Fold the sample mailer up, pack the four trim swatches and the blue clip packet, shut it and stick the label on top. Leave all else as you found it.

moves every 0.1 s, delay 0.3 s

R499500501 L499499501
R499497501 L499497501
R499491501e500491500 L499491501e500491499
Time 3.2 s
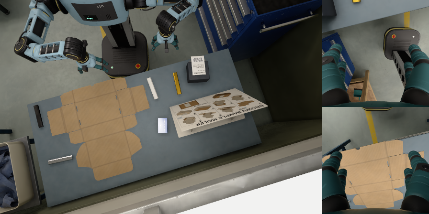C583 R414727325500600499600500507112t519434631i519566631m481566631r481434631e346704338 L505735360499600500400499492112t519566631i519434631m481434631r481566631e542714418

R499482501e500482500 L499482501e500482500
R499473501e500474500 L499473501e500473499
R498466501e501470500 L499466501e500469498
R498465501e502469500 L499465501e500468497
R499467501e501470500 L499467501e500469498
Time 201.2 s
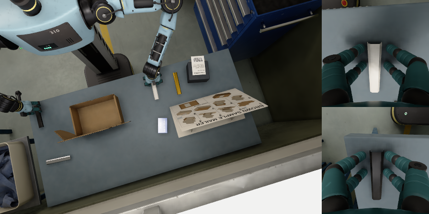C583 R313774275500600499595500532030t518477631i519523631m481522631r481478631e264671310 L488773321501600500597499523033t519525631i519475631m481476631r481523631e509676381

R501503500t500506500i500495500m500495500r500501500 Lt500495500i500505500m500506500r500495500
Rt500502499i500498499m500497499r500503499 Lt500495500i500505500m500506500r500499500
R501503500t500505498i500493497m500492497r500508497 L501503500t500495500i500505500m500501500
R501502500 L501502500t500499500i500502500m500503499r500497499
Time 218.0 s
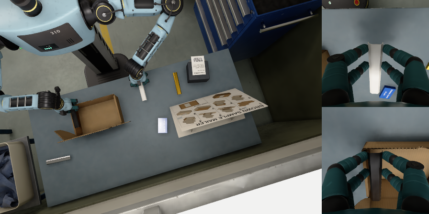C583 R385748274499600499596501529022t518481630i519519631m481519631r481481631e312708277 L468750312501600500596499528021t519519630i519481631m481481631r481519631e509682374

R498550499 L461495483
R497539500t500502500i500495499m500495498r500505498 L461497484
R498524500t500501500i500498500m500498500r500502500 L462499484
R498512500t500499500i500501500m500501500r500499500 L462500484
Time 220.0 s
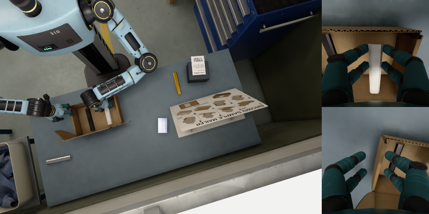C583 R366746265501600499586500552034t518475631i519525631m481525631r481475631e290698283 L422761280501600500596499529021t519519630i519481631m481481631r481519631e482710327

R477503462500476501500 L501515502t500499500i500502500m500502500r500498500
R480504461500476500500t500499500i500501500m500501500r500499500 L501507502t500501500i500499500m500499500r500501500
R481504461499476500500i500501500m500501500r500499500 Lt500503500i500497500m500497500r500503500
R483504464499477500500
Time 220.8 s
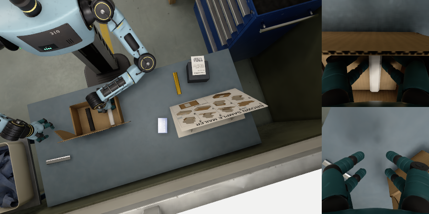C583 R346749241501600500547499588037t518473631i519527631m481527631r481473631e284692285 L422773280501600500596499529027t519522631i519479631m481478631r481521631e481713329

hold
hold
Li500499500r500501500
R501500499500499500500 L500493500
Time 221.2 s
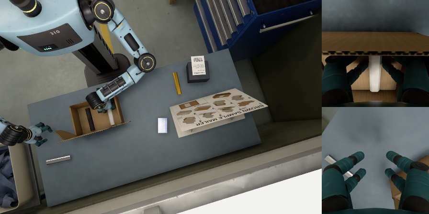C583 R345749239501600500542500591037t518473631i519527631m481527631r481473631e284692285 L422773280501600500596499529026t519521631i519479631m481478631r481522631e481713329

R503502495500496500500 L500482500
R504504489500493500500 L500466500t500501500i500499500
R505506483499490500500 L501450500m500499500
R505506479499487500500 L505443502
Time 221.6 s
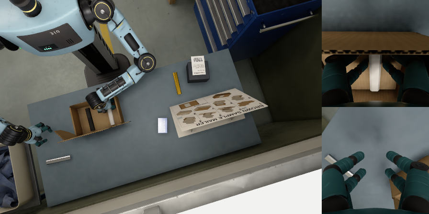C583 R346749238501600500541500591037t518473631i519527631m481527631r481473631e285692285 L422771280501600499596499529027t519521631i519478631m481478631r481523631e481713329

R505506477499486500500 L513442505t500501500
R505506476499486500500 L527455511i500499500
R505506476499486500500 L544473516501501500500t500501500
R505506476499485501500 L557489520m500499500r500501500
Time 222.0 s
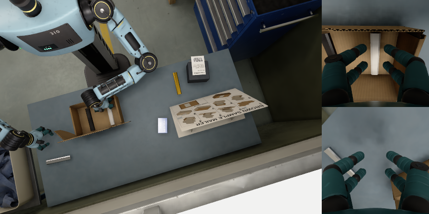C583 R347751232501600500528500596037t518473631i519527631m481527631r481473631e289694282 L423754280501600499596500529029t519522631i519477631m481477631r481523631e484708327

R506506476499485501500 L563497522
R506506476499485501500 L565499522501501499500
R506506476499486500500 L565500522
R505506476499486500500 L565500522501502499500t500501500i500499500
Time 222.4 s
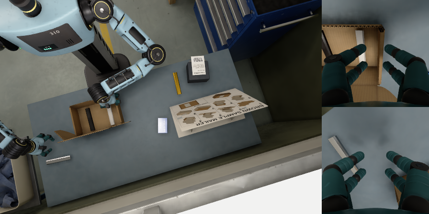C583 R349754223501600500512500599037t518473631i519527631m481527631r481473631e295695278 L439747286500600499596500529030t519523631i519476631m481477631r481523631e495702338

R504506476499486500500 L565501523
R504508475499485500500 L564501523
R506510474499485500500 L563501522500501500500
R506516473499487500500 L562501522m500499500r500501500
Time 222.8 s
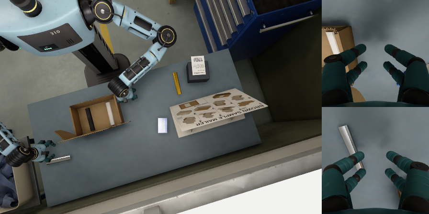C583 R351756215501600501496499600037t518473631i519527631m481527631r481473631e302695274 L460747293501600500596499527032t519524631i519476631m481476631r481524631e505694355

R506523474499491500500 L563501522500501499500
R504526478499494500500 L564502522500501499500t500501500i500499500
R503523483 L564503522
R502516490498499500500 L563505523500502500500m500499500r500501500
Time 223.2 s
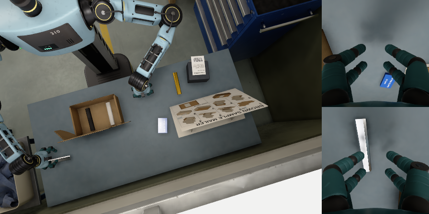C583 R353761206501600501480499598037t518473631i519527631m481527631r481473631e313695270 L481748300500600500597500526032t519524631i519476631m481476631r481524631e510682371

R501509495 L562508524
L561511524500502499500t500501500i500499500m500499500r500501500
L560513523500502499500
L554521520
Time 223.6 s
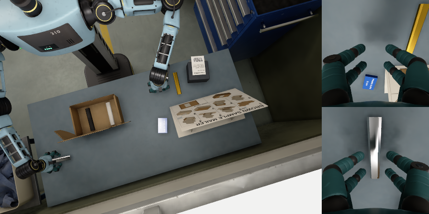C583 R354768201501600501478500598037t518473631i519527631m481527631r481473631e321696269 L502750308500600500597500524034t519525631i519475631m481475631r481525631e509672381

L545533517500501499500
L532540513500501499500
L519539508
L508529504
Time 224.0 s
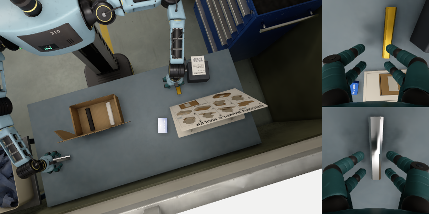C583 R354768201501600500478500598037t518473631i519527631m481527631r481473631e322696269 L521756315500600500598500522035t519526631i519474631m481474631r481525631e509669383

L501516502
L498506501
hold
hold
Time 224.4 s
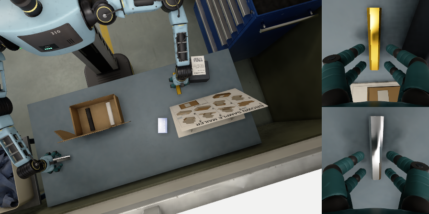C583 R354768201501600500478500598037t518473631i519527631m481527631r481473631e322696269 L526767317500600500598500521036t519526631i519474631m481474631r481525631e509674381

hold
hold
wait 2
L498498500
hold
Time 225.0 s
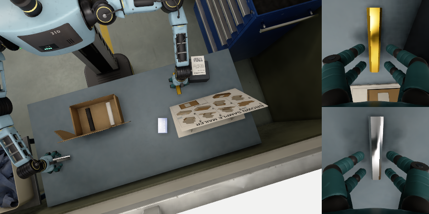C583 R354768201501600500478500598037t518473631i519527631m481527631r481473631e322696269 L526768317501600500598499521036t519526631i519474631m481474631r481525631e509674381

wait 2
R497507503i500499500r500501500 L499507501i500502500m500501500r500498500
R496515504t500503500i500494499m500494499r500506499 L499514502t500496499i500507498m500507498r500493498
R496518505t500502500i500498500m500498500r500502500 L499517502t500500501i500501500m500501500r500499500
R497514503t500503500i500495499m500495499r500506499 L499514502t500499500
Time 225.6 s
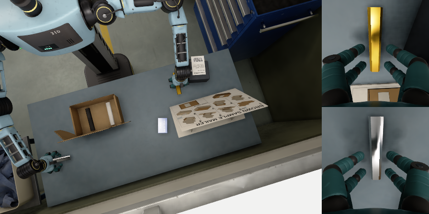C583 R354768201501600500478501598037t518473631i519527631m481527631r481473631e322696269 L526768316501600500598499521035t519526631i519474631m481474631r481525631e509674381

R498508502t500500501i500501500m500501500r500499500
hold
Rt500499500 Lr500501500
Rt500506500i500496501m500496501r500504501 Lt500496500i500505500m500505500r500495500
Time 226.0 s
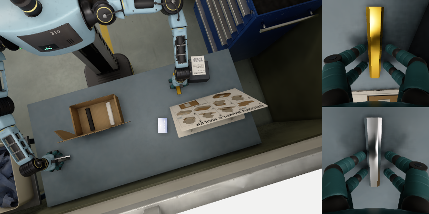C583 R353773202501600500478500598031t518476631i519523631m481523630r481478631e323698270 L526773317501600500598499521032t519525631i519476631m481476631r481524631e509677379

Rm500496500r500505500
Rm500496500 Lt500496500i500505500m500505500r500495500
Rt500506500i500495500m500495500r500506500 Lt500496500i500505500m500505500r500495500
Rt500506500i500494500r500505500 Lt500496500i500505500m500505500r500495500
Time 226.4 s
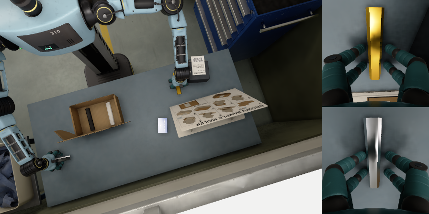C583 R353774202501600500478500598027t518479631i519522631m481522631r481478631e323698270 L526773317501600500598499521027t519522631i519478631m481479631r481521631e509677379

Rt500506500i500494500m500496500r500505500 Lt500496500i500506500m500505500r500499500
Rt500502499i500496499m500498499r500503499 Lt500500501i500502499m500502499r500498499
Rt500505497i500492496m500493497r500507497 Lt500497499i500507497m500506497r500492497
Li500507497m500507497r500491497
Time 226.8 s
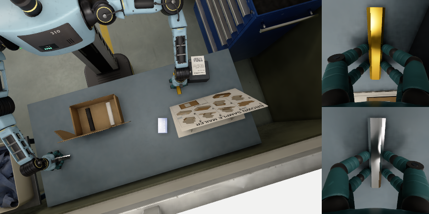C583 R353773202501600500478500598021t518484632i519520632m481519631r481483632e323698270 L526773317501600500598499521020t519519631i519482632m481482631r481519632e509677379

Ri500491497 Lt500496498
Rt500503499 Lm500505499r500494498
Lm500503500
hold
R498502504500502500500i500495499m500498500 L498502503
R495502512500506500500 L496502507
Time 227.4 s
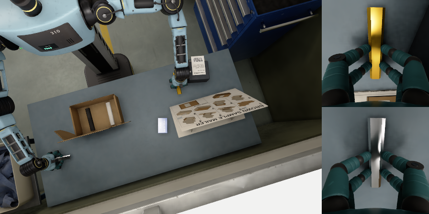C583 R353773202501600500478501598016t518485630i519517630m481516629r481485630e323698270 L526773317501600500598499522014t519516630i519485630m481486630r481515630e509677380

R490502522500511500500 L494502513500499500500m500502499r500496499
R486502533500516500500 L491501520
R483503539501519500500 L489501524500498500500i500502500
R481503542501521500500 L488502526
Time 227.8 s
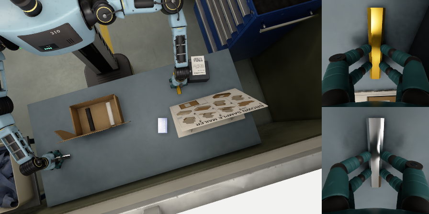C583 R352773204501600499483501599015t518485630i519516630m481515629r481485630e318699271 L526773318501600499598499522013t519516630i519486630m481486630r481515630e509675380

R480503543501521499500 L487502525501498500500
R480503543501522499500 L486502525501498500500
R480503543501522499500 L485503524501498501500
R480503543502522500500 L486503523500498501500e497489510
